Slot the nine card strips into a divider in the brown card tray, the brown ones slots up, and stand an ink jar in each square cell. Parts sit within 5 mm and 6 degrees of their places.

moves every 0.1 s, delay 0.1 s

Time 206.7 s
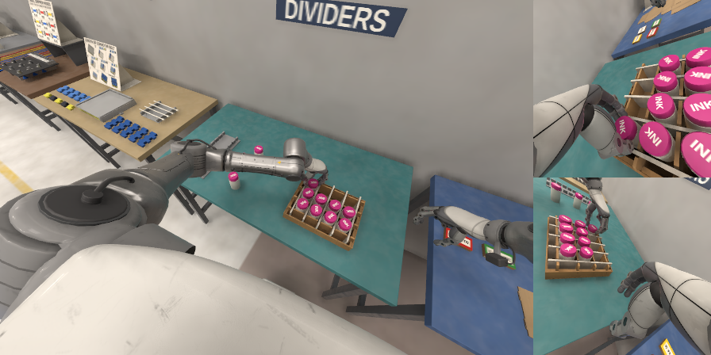C554 R630639301500600500473500596055t513515634i526586636m507587635r489543571e653531215 L551660363500600498404500474043t514480634i526420635m507420636r489454560e440601342

L497473500t499505500m500494500r500503507
L495470502i500497500r500503507
L487475509r500501506
L476484520r500500504
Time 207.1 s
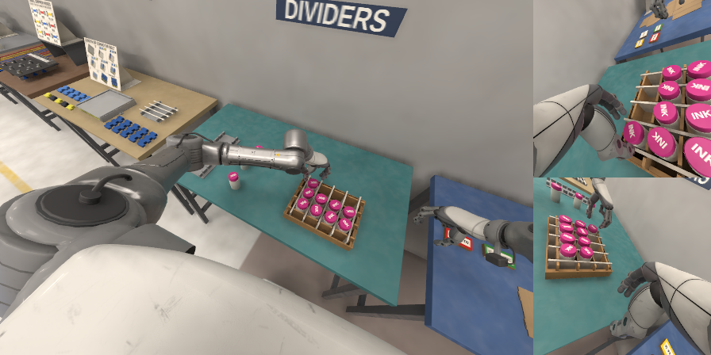C553 R630639301500600500473500596055t513515634i526586636m507587635r489543571e653531215 L551651363501600499404500474056t513485634i526413635m507413636r489457567e438596345

L466492529
L460498533r500500501
L457502535r500500501
L457503535
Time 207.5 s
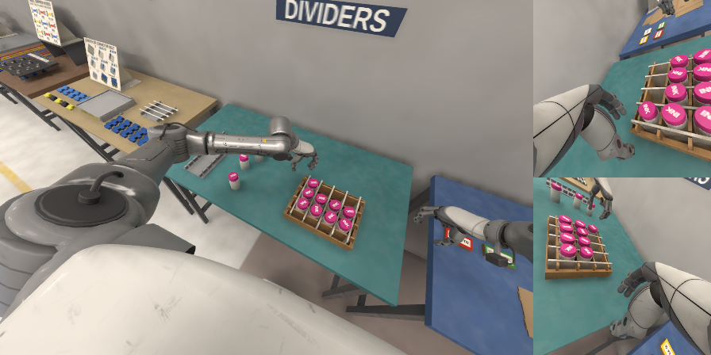C554 R630639301500600500473500596055t513515634i526586636m507587635r489543571e653531215 L536647375500600498404500474056t513486634i526413635m507413636r489457571e428589347

L458503535e477481501
L459503535501499500500e481482501
L459503535
L458504535
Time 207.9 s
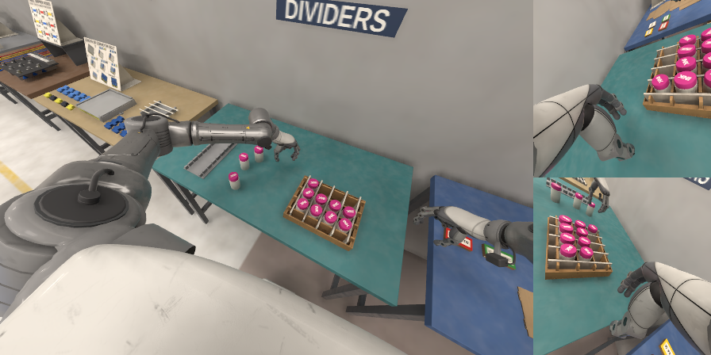C554 R630639301500600500473500596055t513515634i526586636m507587635r489543571e653531215 L519649390501600499404500473056t513486634i526413635m507413636r489457571e418582347

L457504535
L458503535
L459503534
L461503532
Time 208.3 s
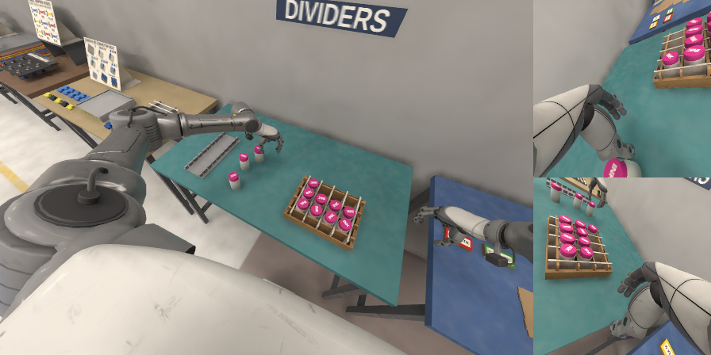C554 R630639301500600500473500596055t513515634i526586636m507587635r489543571e654531215 L502651405501600499404501473056t513486634i526413635m507413636r489457571e412577346

L468502526
L476501519
L485500511
L494500504
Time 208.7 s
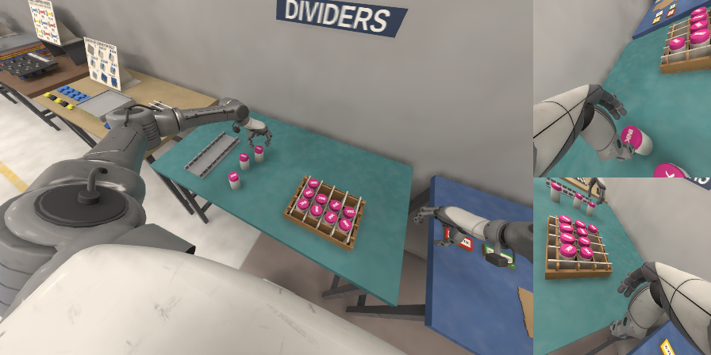C554 R630639301500600500473500596055t513515634i526586636m507587635r489543571e654531215 L490652415501600499404501473056t513486634i526413635m507413636r489457571e412576346

hold
L500499499
hold
L500502499501500500500
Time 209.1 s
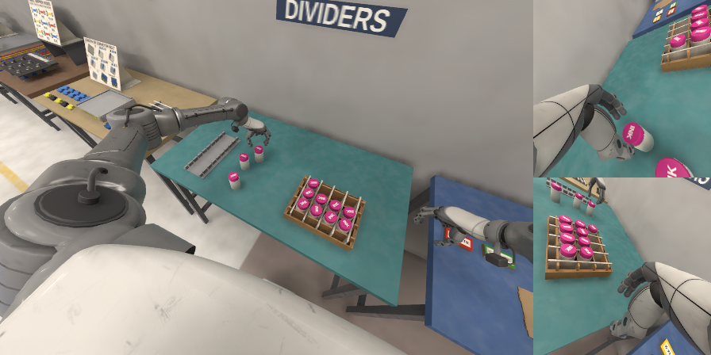C554 R630639301500600500473500596055t513515634i526586636m507587635r489543571e653531215 L489652416501600499404500473056t513486634i526413635m507413636r489457571e412576346

L501506499
L501511499
L500513499501500500500
L500513499
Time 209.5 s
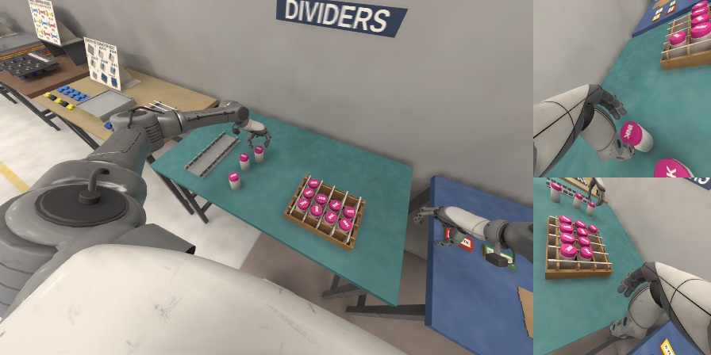C554 R630639301500600500473500596055t513515634i526586636m507587635r489543571e654531215 L490655416500600500404500473056t513486634i526413635m507413636r489457571e413578346

L500511499
L499508499
L499504499
L499501499
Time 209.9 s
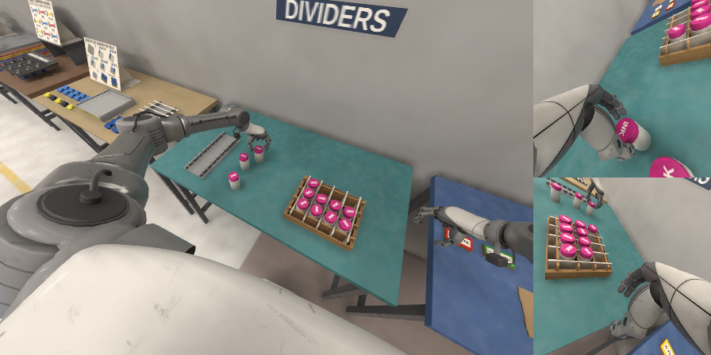C554 R630639301500600500473500596055t513515634i526586636m507587635r489543571e654531215 L490660416500600500404501473056t513486634i526413635m507413636r489457571e414581345

hold
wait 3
L500499498
hold
hold
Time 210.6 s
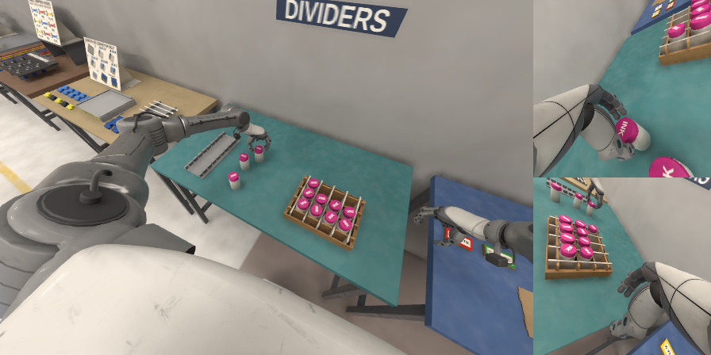C554 R630639301500600500473500596055t513515634i526586636m507587635r489543571e654531215 L490661416500600501404500473056t513486634i526413635m507413636r489457571e414581345

L500499499
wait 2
Lt500498500i500502500m500502500
L499500499t501495500i500505500m500506500
L499501499t501492500i500508500m500509500
Lt502490500i500510500m500510500e505498503
L500500499t500501500i500511500m500511500
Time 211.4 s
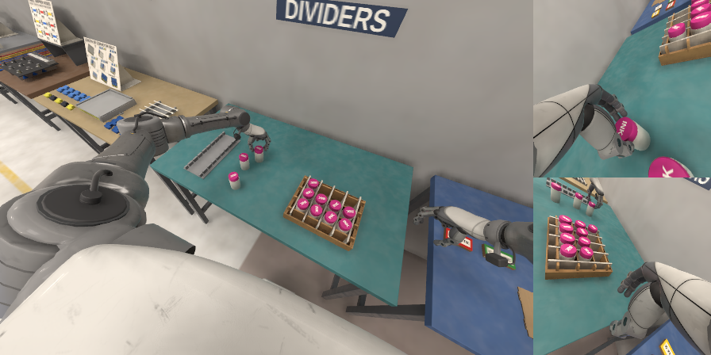C554 R630639301500600500473500596055t513515634i526586636m507587635r489543571e654531215 L490661416500600500404500473044t513480634i526420635m507420636r489457571e415581345

L500498499i500505500m500500499
L500490498t501491498i499501499m500502498r500500499
L499480498t502478496i499502499m500504498r500500497
L500470498t503473494i499506498m499510497
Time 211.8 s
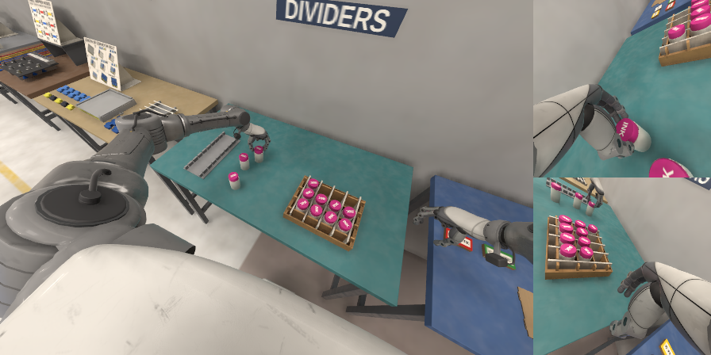C554 R630640301500600500473500596055t513515634i526586636m507587635r489543571e653531215 L490660416500600500404500473042t513482634i526425636m507423635r489457571e414580346

L504467495t502478496i499510498r500500497
L514468487t502479496i499512498m499513496r500500497
L525474478t502479496r500500497
L533478471t502479495m500513496r500500497
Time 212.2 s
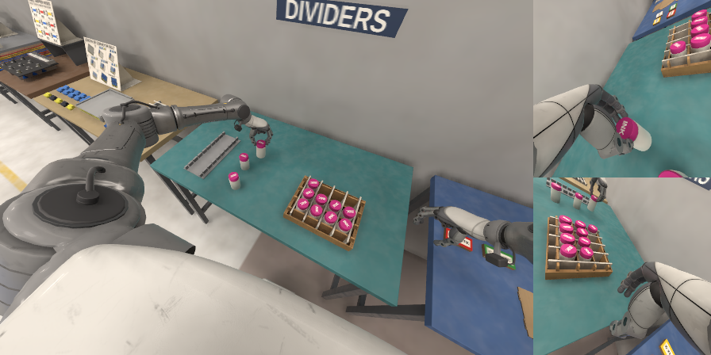C554 R630639301500600500473500596055t513515634i526586636m507587635r489543571e654531215 L494647412500600501404501473039t514478634i526423636m506423635r489457567e411574346

L538482467t502478494i499510497m500512496r500499497
L541485465t502477494r500499497
L541486464t502477494r500499497e516502507
L541486465500500500500t502478495
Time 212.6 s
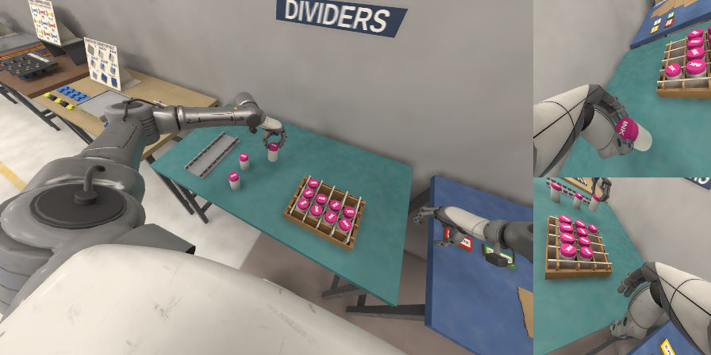C554 R630640301500600500473500596055t513515634i526586636m507587635r489543571e653531215 L508641401500600501404500473038t514478634i526424635m507423635r489456563e412573347

L540486465t501478495r500499498
L540487464t501478495r500498499
L540487465t501478495
L540487466t501478495
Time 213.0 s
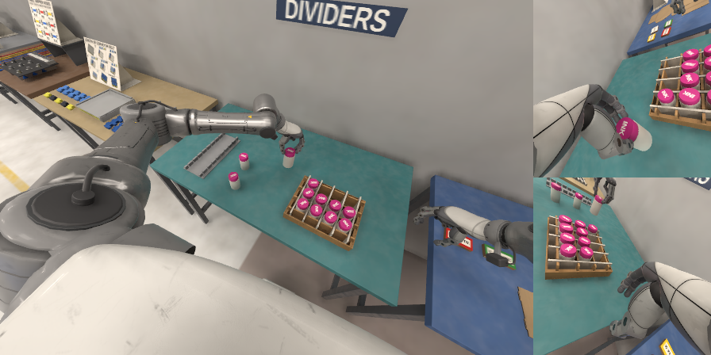C554 R630639301500600500473500596055t513515634i526586636m507587635r489543571e653531215 L525635387500600501404500473038t514478634i526424635m507423635r489454561e419575349

L538487466t501478495
L534490469t501478495
L532494472t501478495
L534497470t501478495
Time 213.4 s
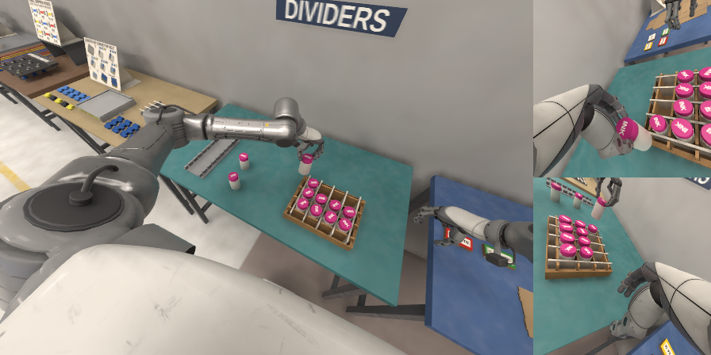C554 R630639301500600500473500596055t513515634i526586636m507587635r489543571e653531215 L543630373500600501404500473038t514478634i526424635m507423635r489453561e430579352

L537500467t501478495
L538504466t501478495e539511499
L535509469t501478495e537512497
L524516478t501478495e527515494
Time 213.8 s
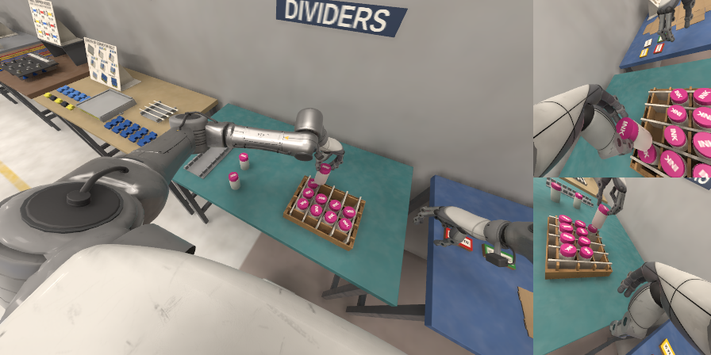C554 R630639301500600500473500596055t513515634i526586636m507587635r489543571e653531215 L559632360500600501404500473038t514478634i526424635m507423635r489453561e444584352

L512522487t501478495
L503523494t501478495i498510498
L499519498t501478495
L498511500t501478495
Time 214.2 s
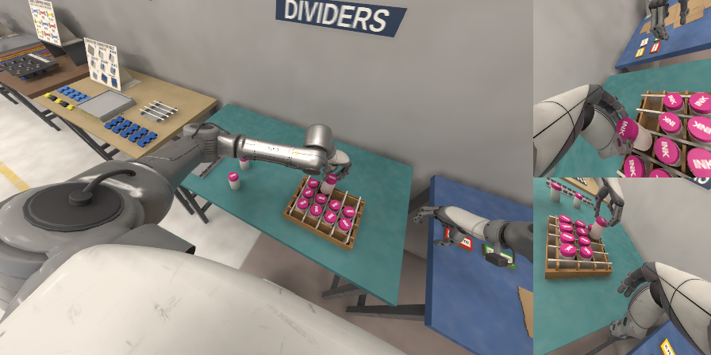C554 R630639301500600500473500596055t513515634i526586636m507587635r489543571e653531215 L565641355500600501404500473038t514478634i526424635m507423635r489453561e451590349

L499504500t501478495
Lt501478495
Lt501478495
L498499499t501478495
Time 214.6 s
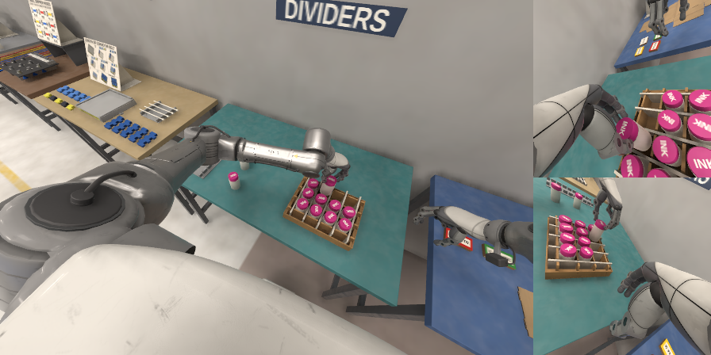C554 R630639301500600500473500596055t513515634i526586636m507587635r489543571e653531215 L565643355500600501404500473038t514478634i525423635m506423635r489453561e451592348

Lt501478495
Lt501478495
Lt501478495
Lt500478495
Lt500478495
Lt500478495
Lt500478495
Lt500478495
Lt500478495
L497499500t500478495
L497500500502500499500t500478495
L497500500503500498500t500478495
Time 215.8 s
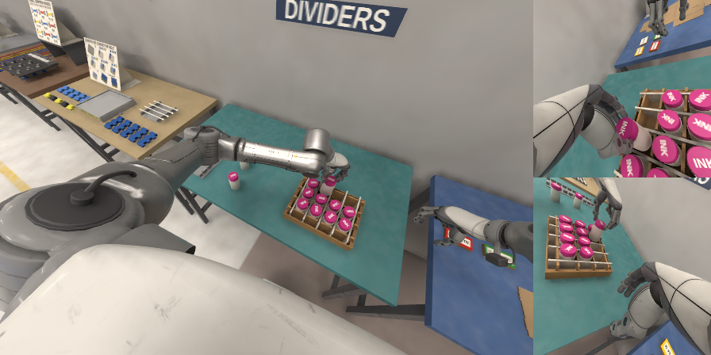C554 R630639301500600500473500596055t513515634i526586636m507587635r489543571e653531215 L565643355500600501404500473038t514478634i525423635m506423635r489453561e451592348

L497500499t500478495
L498502499501500499500t500478495
L498507499t500478495
L499514499t500478495
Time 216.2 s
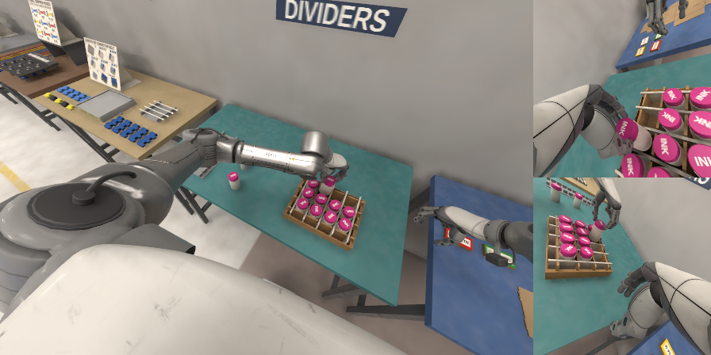C554 R630639301500600500473500596055t513515634i526586636m507587635r489543571e653531215 L564644355502600503404503473038t514478634i525423635m506423635r489453561e450594347

L499520500t500478495
L498524499t499478495
L498525500t499478495
L498522499t499478495
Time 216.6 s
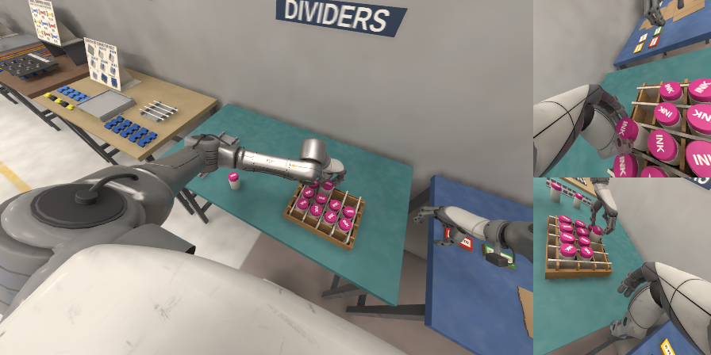C554 R630639301500600500473500596055t513515634i526586636m507587635r489543571e653531215 L564651355502600503404503473038t514478634i525423635m506423635r489453561e450598345

L499515499t499478495
L498508499t499478495
Lt499478495
Lt499478495m500512496
